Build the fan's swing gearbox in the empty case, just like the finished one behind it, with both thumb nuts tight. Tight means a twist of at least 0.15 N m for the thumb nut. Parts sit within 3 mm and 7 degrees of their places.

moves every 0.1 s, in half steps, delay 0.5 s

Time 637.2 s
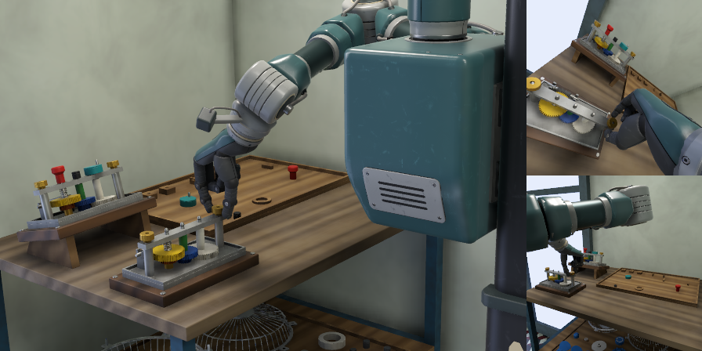C516 R475607583500600500431500573016t515525624i515568625m506544574r490540566l479539560e542541629

hold
hold
R500502497
R500504497
hold
R500502497
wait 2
R500500497
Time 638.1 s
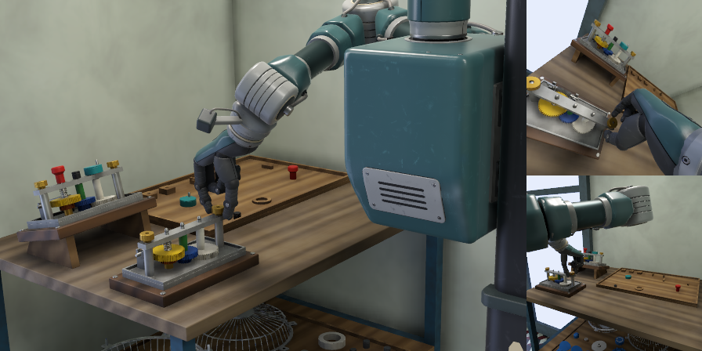C516 R475607583500600500431500573016t515525624i515569625m506543575r490540566l479539560e542541629

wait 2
R500498497
R500496497
R500494497
R500494497
R500494497
hold
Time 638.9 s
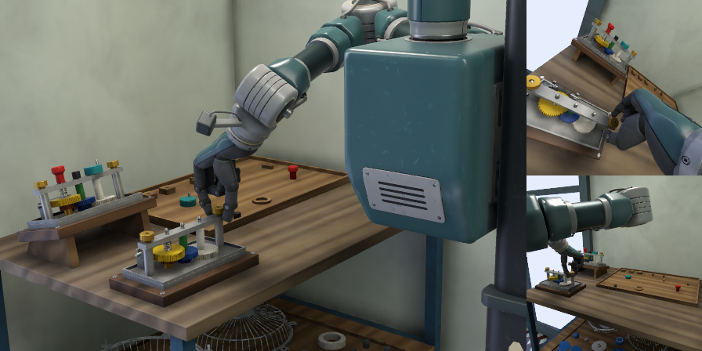C516 R475608583500600500431500573016t515525624i515569625m506543575r490540566l479539560e542542629

hold
R500498497
hold
hold
Rt500503500i500497500
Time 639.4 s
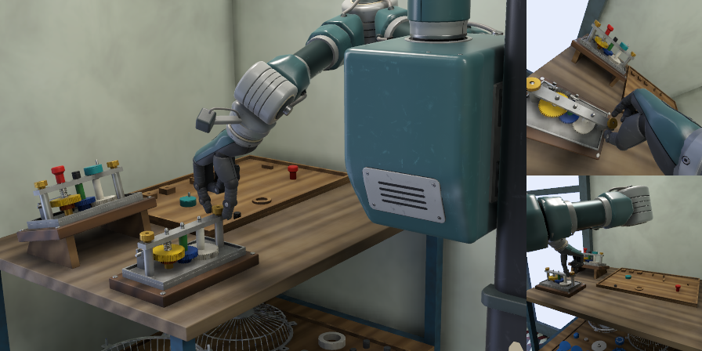C516 R475607583500600500431500573016t515525624i515569625m506543575r490540566l479539560e542541629

Rt500505500i500495500
Rt500505500i500495500
Rt500505500i500495500
Rt500504500i501495500
Rt500499500i501495500
Rt500502499i500497499
Rt501507498i501493498m500500499r500500499l500500499
Rt501513497i501489496m500500497r500500497l500500497
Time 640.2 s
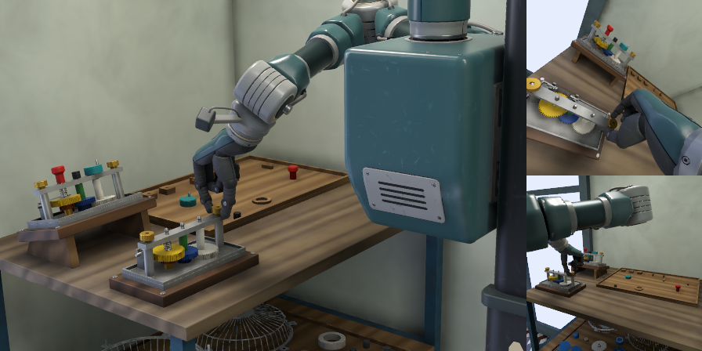C516 R475606583500600500431500573010t515529624i515564626m506543574r490540566l479539560e542541629

Rt501514496i502488496l501500497
Ri502487496m500500497r500500497
Rt501513496m500500497r500500497l501501497
Rm500500497
Rm500500497r500500497
Rm500500497r500500497l500500498
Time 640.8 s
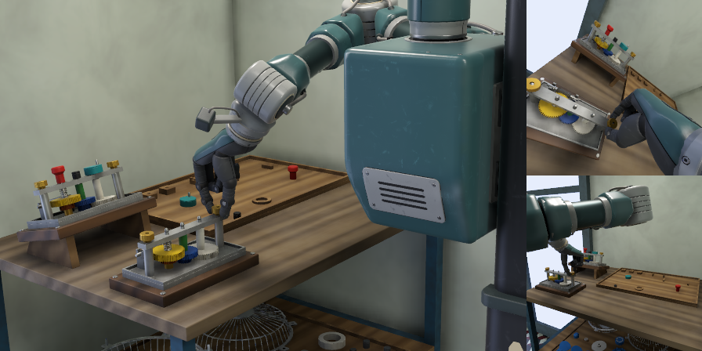C516 R475606583500600500431500573007t515530624i515561625m506543573r490540564l479539558e542541629

hold
Rm500500497r500501497l500500498
hold
Rm500500497l500501499
hold
Rm500501498r499501499l500501499
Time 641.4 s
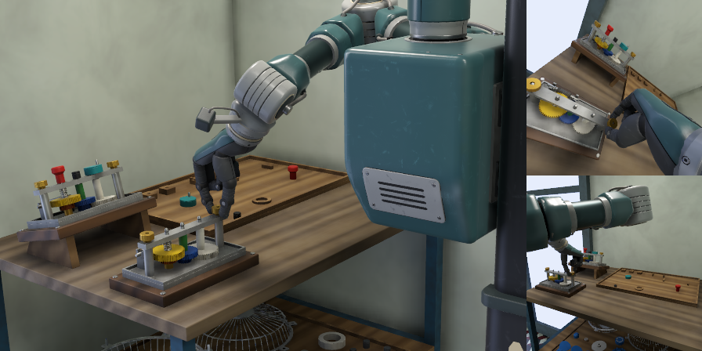C516 R475607583500600500431500573007t515531624i516561625m506544568r490540559l479540554e542541629

hold
hold
hold
Rr500502499l500501500
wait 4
R501500499500506500500
R501500499500520500500
R501500496500528500500
R501500496500530500500t501511497i502489496
R503498497500532500500t502507499i501493498
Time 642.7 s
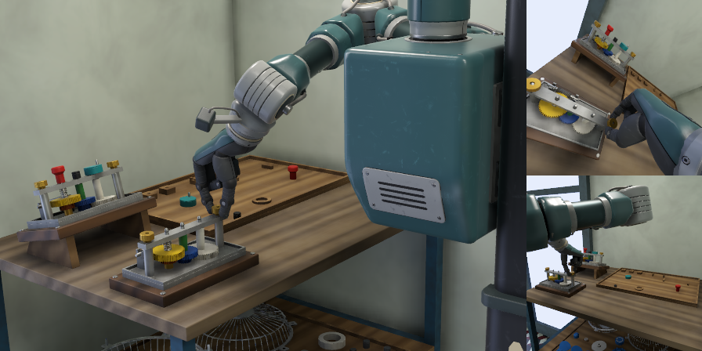C516 R475607583500600500431500573007t515531624i516561625m507545563r490543556l478542551e542541629

R500498497501532499500t502505499i500494498m500500501r500499501l500499501
R500500497501530499500t503507499i500493498
R501500496500530500500t504509498i501491498
R500500497500530500500i501491497
R498500496500530500500t504510497i501489496m500500499l501501499
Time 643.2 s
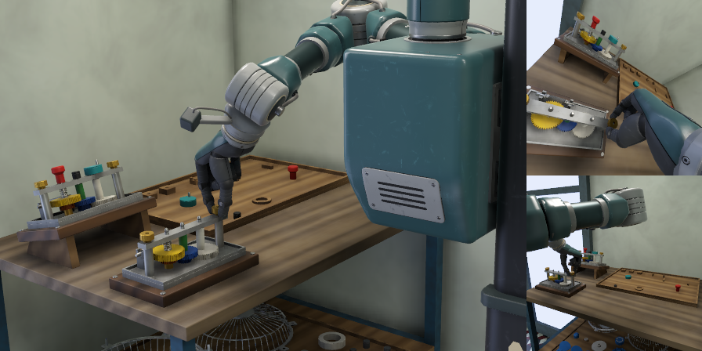C516 R475607583500600500448500585007t514531624i516561625m507545563r490543556l478542551e538542627

R498500496500532500500t504512497i501488496r500501499
R500502497501532499500t501511497i502489497
R501502499501530499500t499509497
R501500499500530500500
R504500498500530500500t498507498i501491497
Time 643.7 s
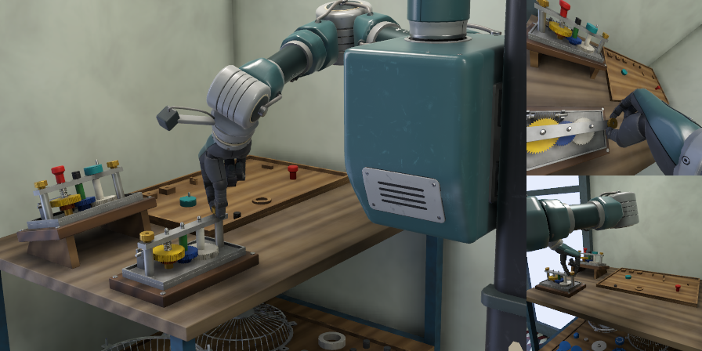C516 R475606583500600500474500597006t514532624i516560625m507545564r490542557l478541552e531543624

R504498496500530500500t498507498
R504498496501530499500t499507498
R504498496501532499500t499507498i501492497
R504500496500524500500
R504498496500510500500
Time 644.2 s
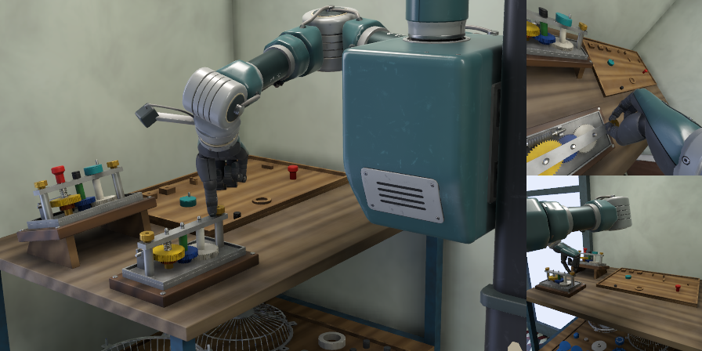C516 R474606583500600500504500600000t518538622i517554624m507545563r490543556l479542551e525546620

hold
hold
R504498496500516500500
R503500497500546500500
R500500497499566499500i500493497
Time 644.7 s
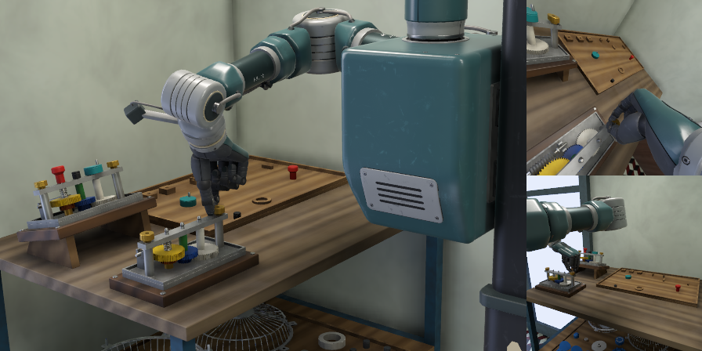C516 R473606583499600500528500596000t517541622i518553624m507545563r490543556l479542551e521546617

R501498496499572499500
R501498496499574499500t499504499i500493498
R502498494499576499500
R500496494500578500500
R500498494500578500500t500505498i500493497
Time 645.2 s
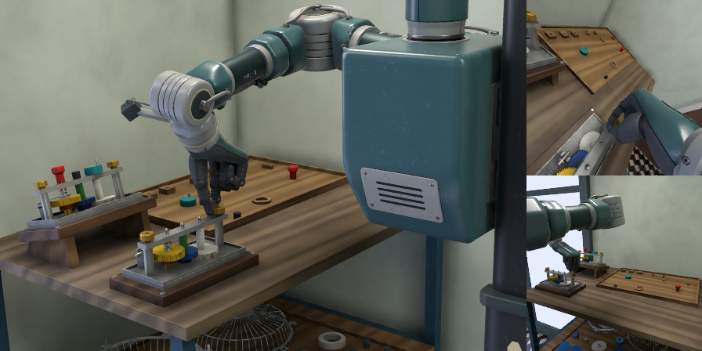C516 R473606584499600500549500587000t517542622i518552624m507545563r490543556l479542551e519544616

R502498494497578500500
R501498496497576500500
R498498496499576501500
R500498494499578501500
R500500494500474500500
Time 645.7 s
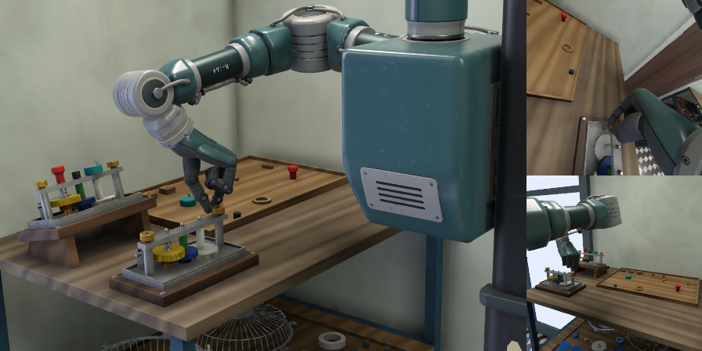C516 R472606585500600501594500534000t516543622i518551624m507545563r490543556l479542551e517544613

hold
hold
hold
hold
R501500499500500500500t502506499i501497499
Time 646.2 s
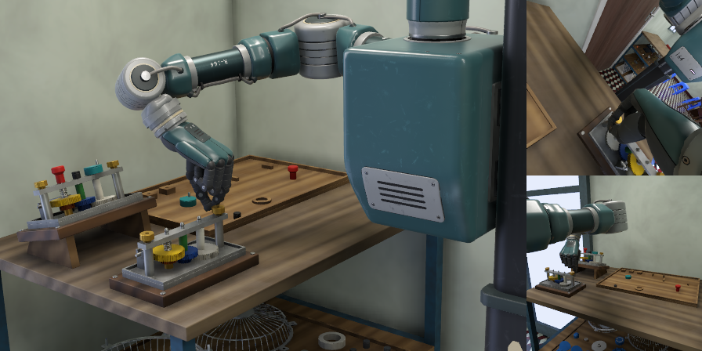C516 R473606587500600501596500471000t515541622i517548623m507545563r490543556l479542551e521548618

Rt501498500i499505501m500500503r500498504l500498503
Rt500490502i498514503m500497506r500497507l500498504
Rt500486502i497517503m500498509r500498506l500497506
Ri497520503m500500504r500499506l500498506
Ri497521503m500500503r500500504l500499505
R502500494i498518501m500500502
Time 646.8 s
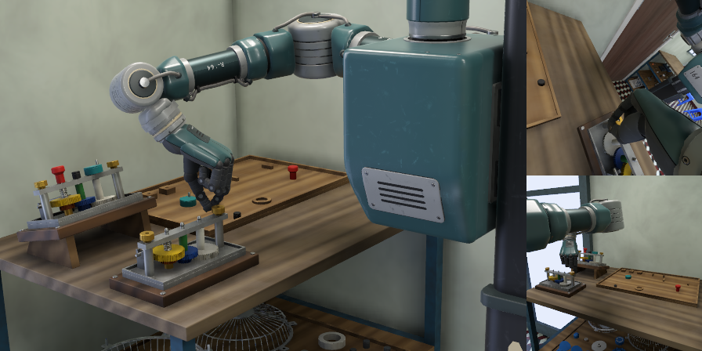C516 R473606586500600501600500496000t515541622i517548623m507545563r490543556l479542551e519548616

Ri498508501m499500504
Ri500498500r500500501
Ri501494500
Ri501494500
hold
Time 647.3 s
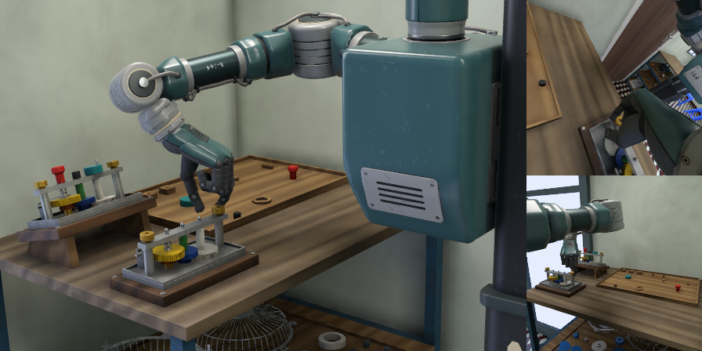C516 R473606587501600501600499496011t515528625i516564625m507543571r490540564l479538559e519548616

Ri500496500
Ri500497499
Ri500499500
hold
Ri499500500
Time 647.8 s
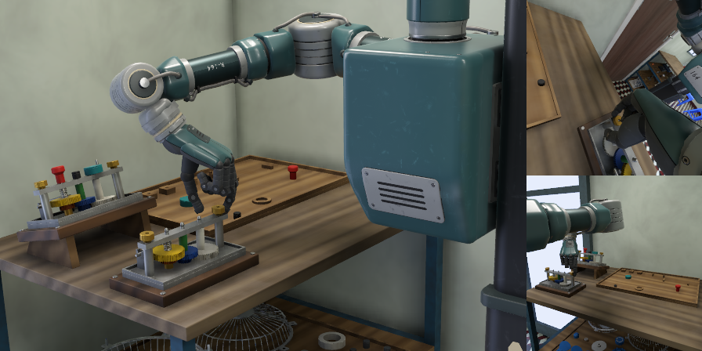C516 R473606586500600501600500496014t515527625i515569626m506543574r490540566l479539560e519548616

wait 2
R501500496500488500500
R504500496500464500500
R508498494501446501500
R508498494501440501500
R507500495501438499500
R504500496501438499500
R504500496500438500500
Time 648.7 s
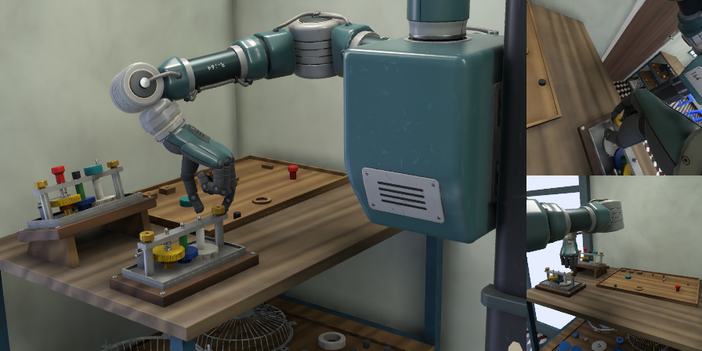C516 R473606586500600501600500499013t515527625i515567626m506543574r490540566l479539560e519548615

R504498498500438500500
R504498498500440500500
R504500496501452499500
R502500494501474499500
R501502496
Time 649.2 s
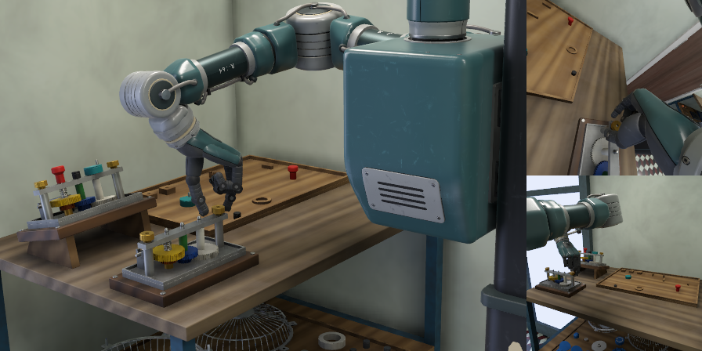C516 R474607586500600501586500552013t515527625i515567626m506543574r490540566l479539560e518543614

R499500499
hold
R501500496
hold
hold
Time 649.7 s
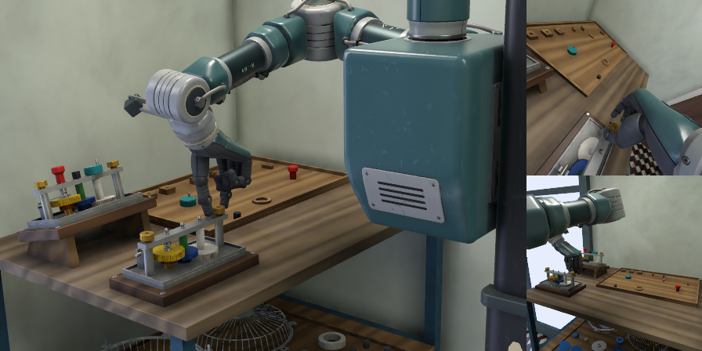C516 R475606585499600501554500584014t516526625i515567626m506543574r490540566l478539560e520540616

hold
Rt500506500i501494500
hold
Ri500494500
Rt499500500i500494500
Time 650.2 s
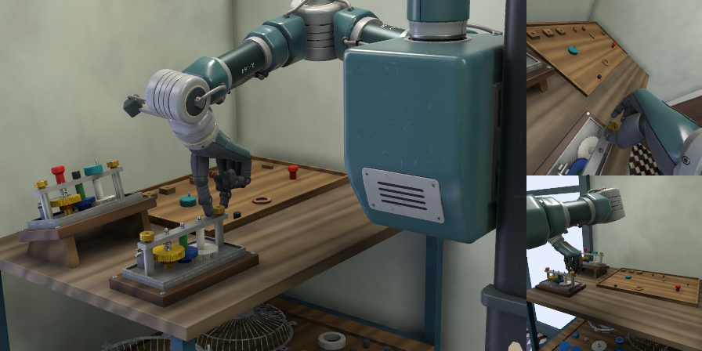C516 R475606585499600501553499585013t515527625i515567626m506543574r490540566l479539560e520540615

Ri500494500
Ri501493500
Ri501493499
R500500497t500505499i501496499
Rt500510497i501493497m500500498r500500498l500500499
R500498497i501495498m500500497r500500497l501500497
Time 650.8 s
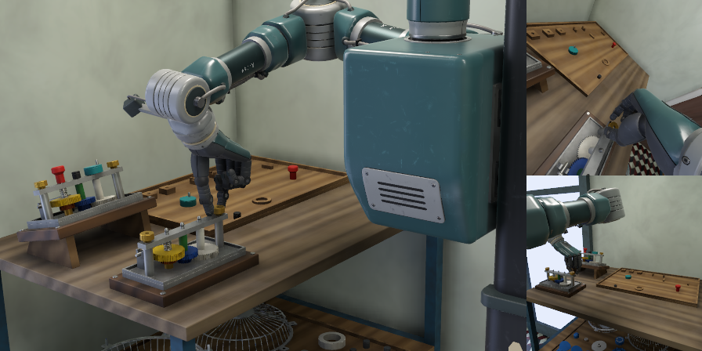C516 R475606585499600501554499584006t516530625i516560626m506543574r490540566l479539560e520540615

Rt500508498
Rt500508498i501496499m500500497r500500497
Rt500509498i501495498m500500497r500500497l500500497
Rt500511497i501494497m500500497
R500498497t500512497i501493497m501500497r500500497
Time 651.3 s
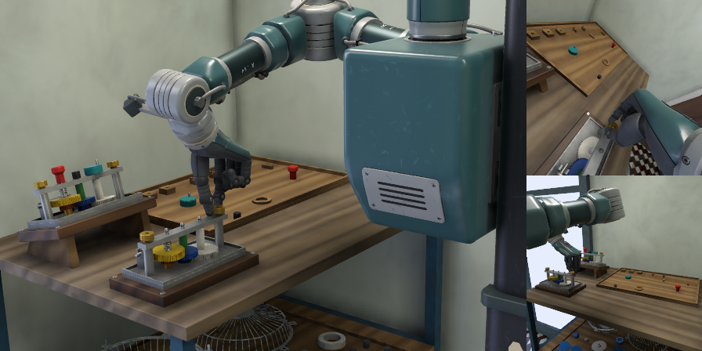C516 R475606585499600501554500584002t515531625i517551625m506543574r490540566l479539560e520540615

Rt501513496i501492497m501500497r500500497l500501498
Rm500500497l500501498
Rt499511497m500500497r500501497l500501498
Ri501492497m500500497l500501498
Rm500501498
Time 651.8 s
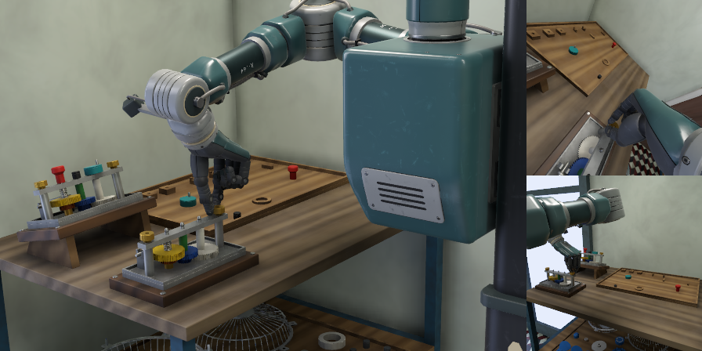C516 R474606585499600501554499584000t516533624i518549624m506543569r490540561l479539555e520540615

R500498497m500501498r499501499l500501499
Rt497509497i501491497l500501499
Rm500501499r500501499
Rr500502499
Rt498511497i502489496
